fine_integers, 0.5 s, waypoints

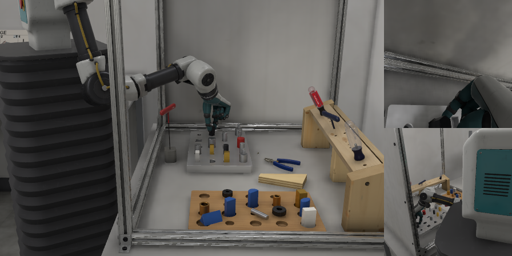R 434 -263 834, -4 -1 -100, 87 48 -4, 8, tips 16 30 124, 16 60 125, 7 45 63, -10 42 56, -22 42 51. Base. Camera -302 -1513 1315, 44 84 -32, 88 -47 -1
43447,-26349,83384,-15818,-26841,406,754,1556,3005,12380,1558,5974,12526,667,4544,6270,-1002,4220,5604,-2173,4202,5090,0,0,0

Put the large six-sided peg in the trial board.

43428,-26324,83147,-15822,-26857,407,0,1619,3751,12181,1660,5314,12321,663,4543,6258,-1007,4282,5591,-2098,4122,5144,1,-2,1
